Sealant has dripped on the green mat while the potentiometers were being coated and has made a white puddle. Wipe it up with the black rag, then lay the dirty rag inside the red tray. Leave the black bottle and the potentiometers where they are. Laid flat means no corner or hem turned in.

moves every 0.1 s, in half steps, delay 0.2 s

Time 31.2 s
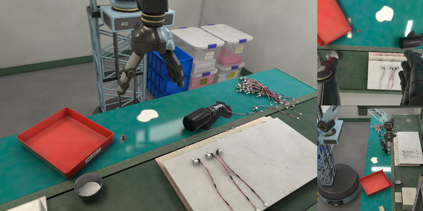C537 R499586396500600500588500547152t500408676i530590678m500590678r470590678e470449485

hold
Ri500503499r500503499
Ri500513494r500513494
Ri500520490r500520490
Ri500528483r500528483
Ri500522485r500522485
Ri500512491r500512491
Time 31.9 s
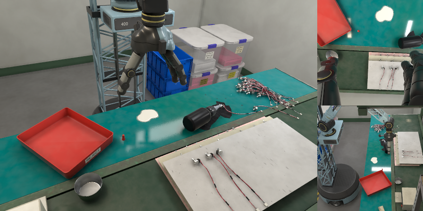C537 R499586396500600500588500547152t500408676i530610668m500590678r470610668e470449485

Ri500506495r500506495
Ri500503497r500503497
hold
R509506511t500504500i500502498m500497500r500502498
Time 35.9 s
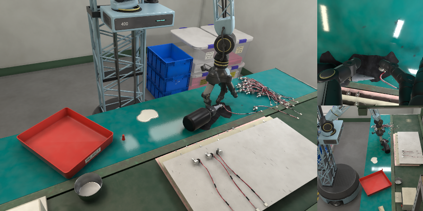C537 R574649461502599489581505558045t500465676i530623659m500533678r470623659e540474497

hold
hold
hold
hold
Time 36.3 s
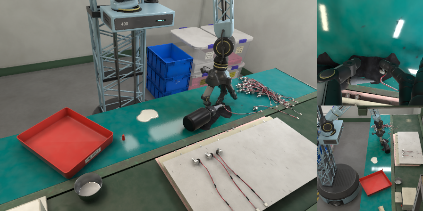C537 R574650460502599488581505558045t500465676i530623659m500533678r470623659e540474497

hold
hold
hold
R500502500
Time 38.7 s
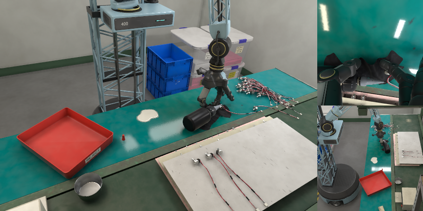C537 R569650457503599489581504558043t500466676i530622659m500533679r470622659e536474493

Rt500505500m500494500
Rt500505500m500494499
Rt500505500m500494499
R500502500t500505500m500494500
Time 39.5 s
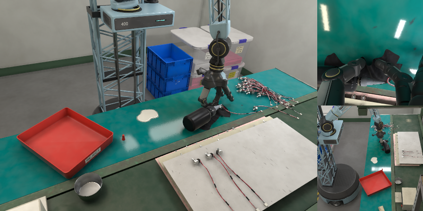C537 R569651457502599489581505558020t500478676i530622660m500521678r470622660e537474493

Rt500505500m500494500
Rt500505500m500494500
Rt500505500m500494500
Rt500505500m500493499
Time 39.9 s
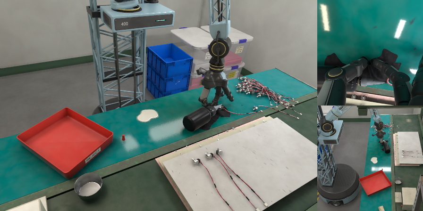C537 R569651457502599489581505558009t500483676i530622660m500516679r470622660e537474493

Rt500505500m500493499
Rt500505500m500493499
Rt500505500
Rt500504499m500499499
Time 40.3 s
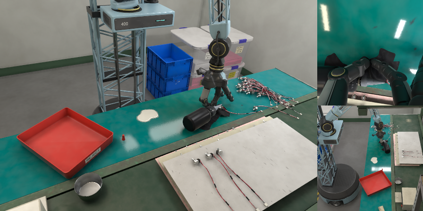C537 R569651457502599489581505558000t500487676i530622660m500511679r470622660e537474493

Rt500510496i500502498m500486494r500502498
Rt500519490i500498501m500471484r500498501
Rt500528484i500495504m500458474r500495504
Rt500528484i500493506m500457473r500493506
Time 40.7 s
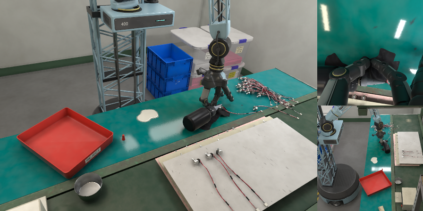C537 R569651457502599488581505558000t500488677i530620661m500511679r470620661e537474493

R498496501i500494504r500494504
R494482505i500496503r500496503
R492466510i500496503m500458474r500496503
R490458511i500494504r500494504
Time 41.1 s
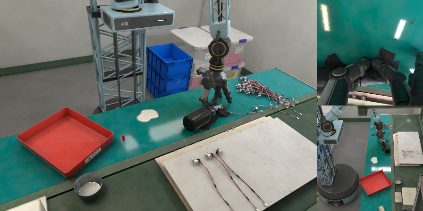C537 R569649457502599488581505558000t500489676i530611668m500510678r470611668e536473494

R491456509i500497502r500497502
R491450509
R494442507i500499500r500499500
R494438505i500499500r500499500
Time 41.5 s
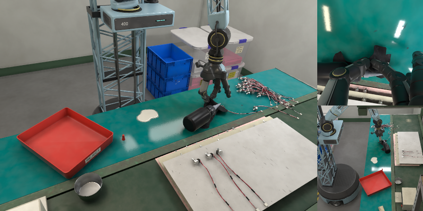C537 R566639459502599488581505558000t500489676i530607671m500510678r470607671e530464498

R495438502i500498501r500498501
R495438502i500496502r500496502
R491440504i500495503r500495503
R480444505503502501500
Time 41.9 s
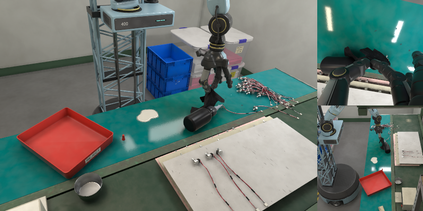C537 R565624460502599488581505558000t500489676i530604672m500510678r470604672e522455503

R465450505506506499500i500496502r500496502
R442466507513512499500i500498501r500498501
R422480507516516502500
R414490499516516502500i500498500r500498500
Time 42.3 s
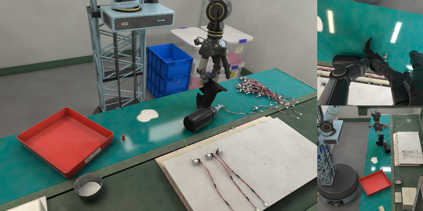C537 R557615462502600492584502554000t500489676i530599675m500510678r470599675e509447504

R412496494513512501500
R412500485506506499500i500498501r500498501
R415502477i500497501r500497501
R417504472
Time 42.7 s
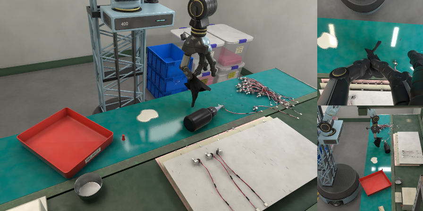C537 R538614461502600500588498547000t500489676i530597675m500510678r470597675e495444500

R418504474
R431504479
R451502485
R476502491
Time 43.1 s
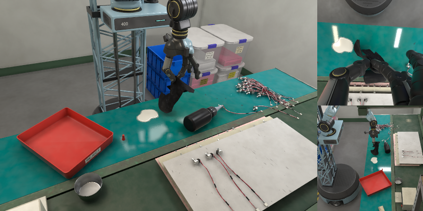C537 R520615455502600501588498547000t500489676i530594676m500510678r470594676e485443497

R492500497e505500502
hold
hold
hold
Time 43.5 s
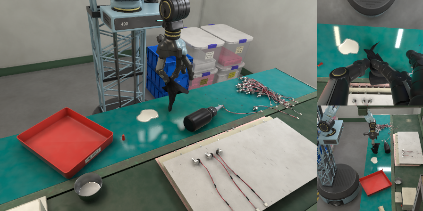C537 R518615454502600501588498547000t500489676i530594676m500510678r470594676e484443496

hold
hold
hold
hold
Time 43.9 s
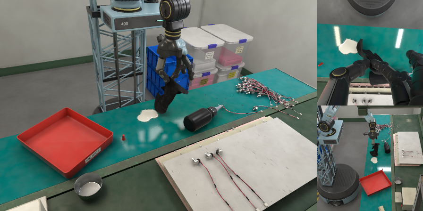C537 R518615454502600501588498547000t500489676i530594676m500510678r470594676e484443496

hold
hold
R490512493
R478526486
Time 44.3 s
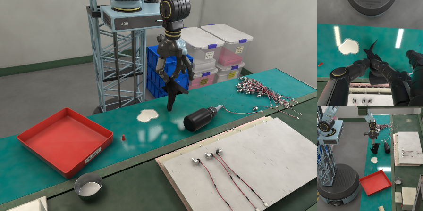C537 R518615454502600501588498547000t500489676i530594676m500510678r470594676e484443496

R472532482
R471530485
R472530486
R474530486
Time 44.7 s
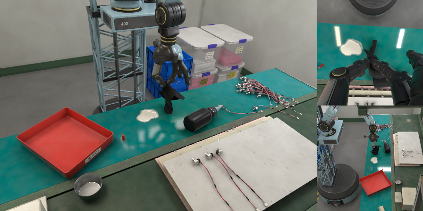C537 R513621451502600501588498547000t500489676i530594676m500510678r470594676e483447490

R473530484
R473528484
R472530486
R474530486
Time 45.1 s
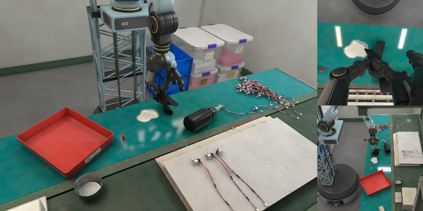C537 R507628447502600501588498547000t500489676i530594676m500510678r470594676e481452484

R473530484
R473530484
R474530486
R473530484
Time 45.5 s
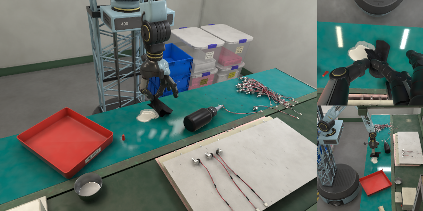C537 R500635444502600501588498547000t500489676i530594676m500510678r470594676e479457477

R472530486
R474530486
R473528484
R470524483
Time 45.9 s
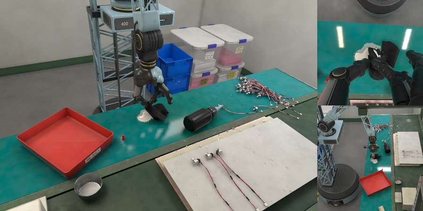C537 R495641441502600501588498547000t500489676i530594676m500510678r470594676e477462471

R471520485
R472514486
R474510486
R476506487
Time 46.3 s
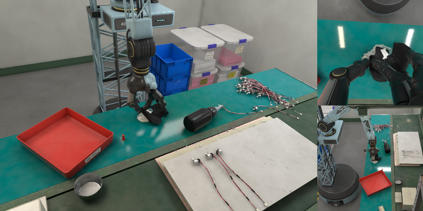C537 R489646437502600501588498547000t500489676i530594676m500510678r470594676e472466467

R476504487
R477502488
R475500489
R475498487
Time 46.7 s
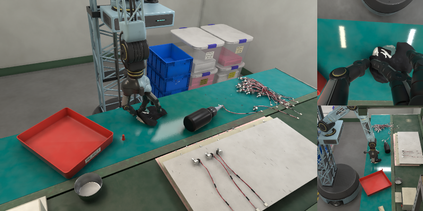C537 R483647434502600501588498547000t500489676i530594676m500510678r470594676e468467465

R476498487
R476496487
R479492488
R479486488
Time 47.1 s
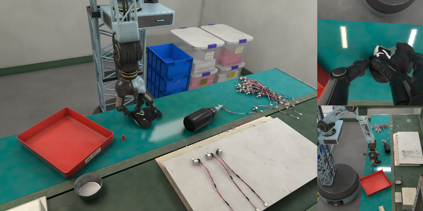C537 R478646432502600501588498547000t500489676i530594676m500510678r470594676e463468465

R481474491
R483460492
R489448496e485464535
R497440499e490460542
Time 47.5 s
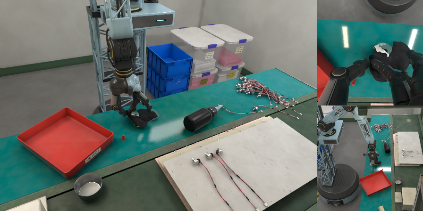C537 R474641429501600500588498547000t500489676i530594676m500510678r470594676e458464468

R506434504e492456545
R511428506e494452551
R517424508e499452555
R518424510e500454557
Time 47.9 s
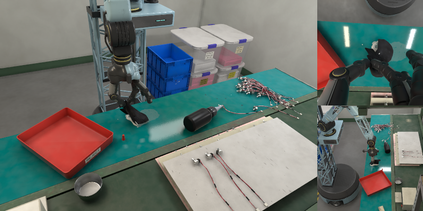C537 R475626430501600500588499547000t500489676i530594676m500510678r470594676e456454479

R517434508e499462551
R514448507e500472539
R508472503
hold
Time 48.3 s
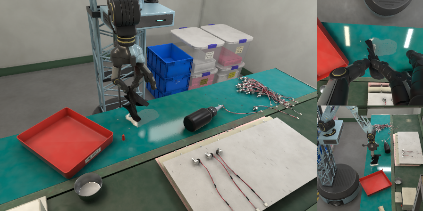C537 R478612432501600500588499547000t500489676i530594676m500510678r470594676e457445490

R499500498
R500500500
hold
hold
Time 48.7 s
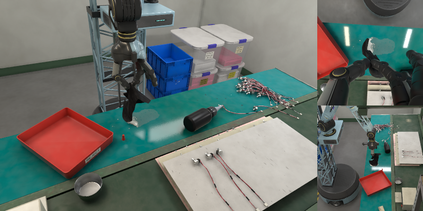C537 R478611432501600501588499547000t500489676i530594676m500510678r470594676e456445491

hold
hold
hold
hold
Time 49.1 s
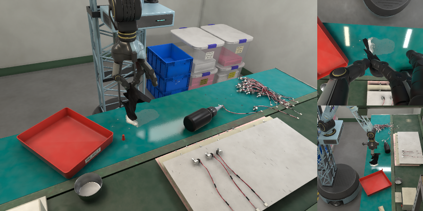C537 R478611432501600501588498547000t500489676i530594676m500510678r470594676e456445491

hold
hold
hold
hold
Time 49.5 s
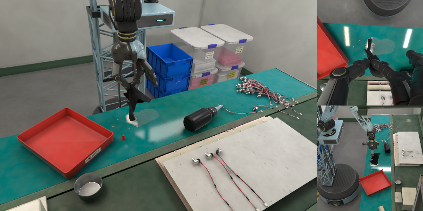C537 R478611432501600501588498547000t500489676i530594676m500510678r470594676e456445491

hold
hold
hold
hold
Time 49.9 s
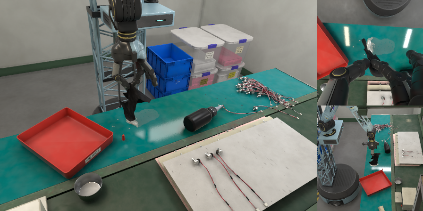C537 R478611432501600501588498547000t500489676i530594676m500510678r470594676e456445491

hold
hold
hold
hold
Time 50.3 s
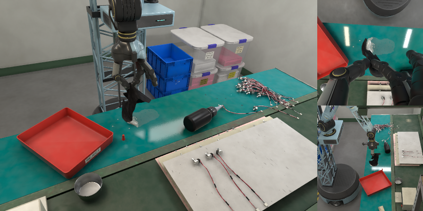C537 R478611432501600501588498547000t500489676i530594676m500510678r470594676e456445491

hold
hold
hold
hold
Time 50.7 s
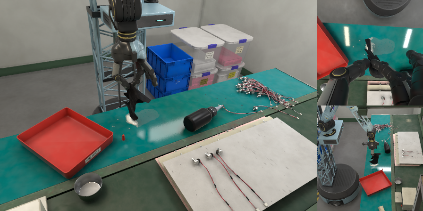C537 R478611432501600501588498547000t500489676i530594676m500510678r470594676e456445491

hold
hold
hold
hold
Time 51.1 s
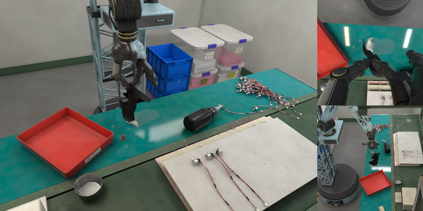C537 R478611432501600501588498547000t500489676i530594676m500510678r470594676e456445491

hold
hold
hold
hold
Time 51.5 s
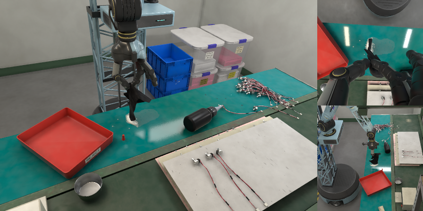C537 R478611432501600501588498547000t500489676i530594676m500510678r470594676e456445491

hold
hold
hold
hold
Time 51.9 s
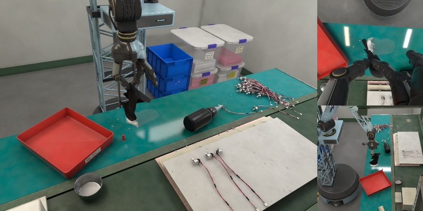C537 R478611432501600501588498547000t500489676i530594676m500510678r470594676e456445491

hold
hold
hold
hold
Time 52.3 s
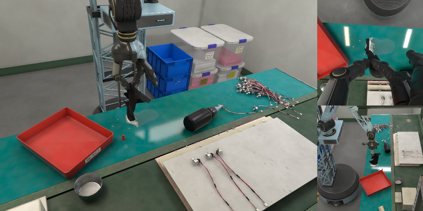C537 R478611432501600501588498547000t500489676i530594676m500510678r470594676e456445491

hold
hold
hold
hold
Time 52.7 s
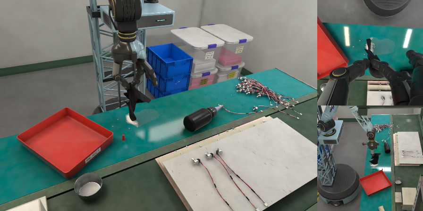C537 R478611432501600501588498547000t500489676i530594676m500510678r470594676e456445491

hold
R475506489
R450512477
R433518469
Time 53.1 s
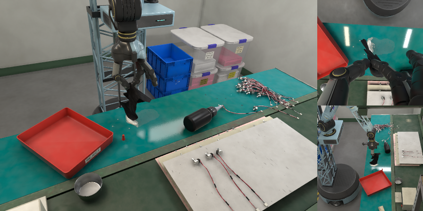C537 R477611431501600500588499547000t500489676i530594676m500510678r470594676e455445490

R431520468
R434522471500502500500
R440524474
R466530487500500500500
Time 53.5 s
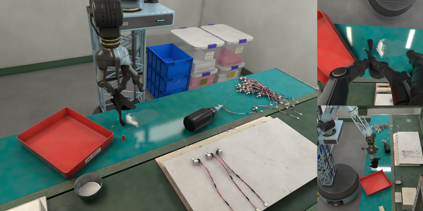C537 R462616424502600501589498546000t500489676i530594676m500510678r470594676e447450485

R493534499
R514532507
R523530512
R526528514
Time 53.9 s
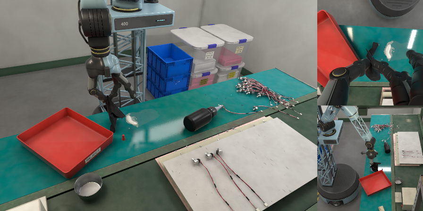C537 R459623423502600501589498546000t500489676i530594676m500510678r470594676e444454480

R526528514
R524528513
R524528513
R525528513
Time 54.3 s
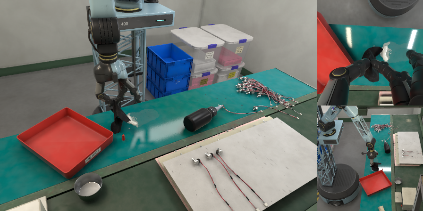C537 R464629426502600501589498546000t500489676i530594676m500510678r470594676e449457476

R525530513
R524528513
R524528513
R524528513
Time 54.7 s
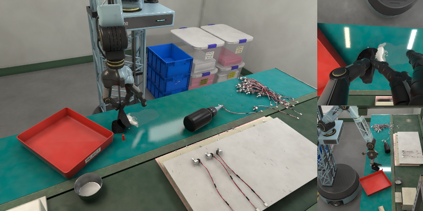C537 R470636429502600501589498546000t500489676i530594676m500510678r470594676e454460472

R524530513
R524528513
R525528513
R528526514
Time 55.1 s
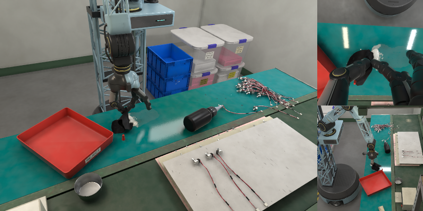C537 R475642432502600501589498546000t500489676i530594676m500510678r470594676e459464468

R526522514
R526516514
R524510513
R523506512
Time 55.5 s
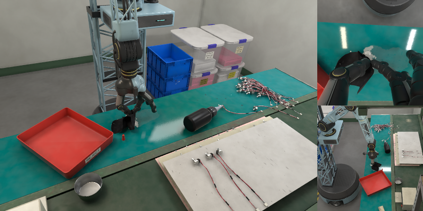C537 R481647435502600501589498546000t500489676i530594676m500510678r470594676e466467465

R521504512
R521504512
R523502512
R523500512
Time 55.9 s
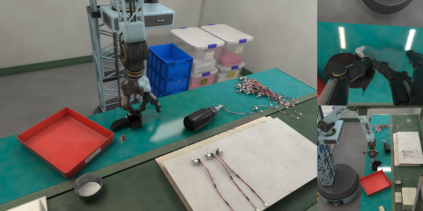C537 R485648437502600501589498546000t500489676i530594676m500510678r470594676e470468465

R521498512
R521500512
R523500512
R523498512
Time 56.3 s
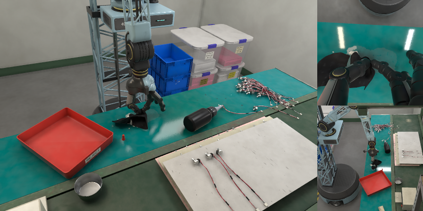C537 R490648440502600501588498547000t500489676i530594676m500510678r470594676e475467466

R522494510
R520490511
R518484511
R518468510
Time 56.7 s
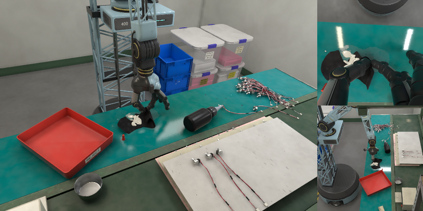C537 R495647442502600501589498546000t500489676i530594676m500510678r470594676e479466468

R514454507
R506444504
R500440500e482456543
R494434496
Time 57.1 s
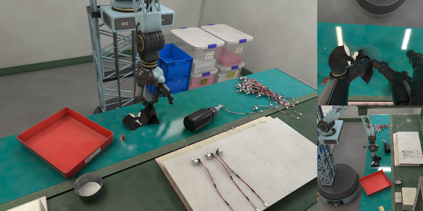C537 R498636444502600501589498547000t500489676i530594676m500510678r470594676e478459475

R489428494
R483424492
R482424490
R484434490
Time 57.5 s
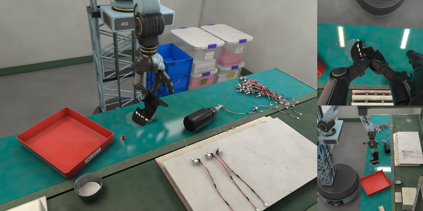C537 R496622443502600500588498547000t500489676i530594676m500510678r470594676e472448486

R485448491
R491472495
hold
R502500499
